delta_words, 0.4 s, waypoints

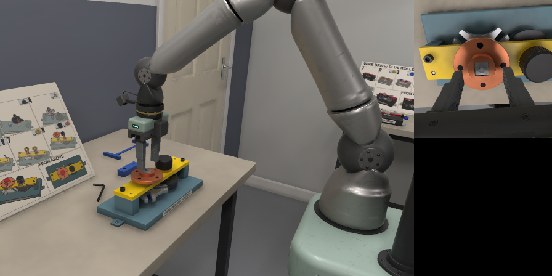R -122 374 859, 0 100 0, 43 0 90, 50. Camera 1360, 3 33 94, 100 -8 0

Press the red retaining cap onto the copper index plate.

R left 6 up 3 away 41 ccw 18
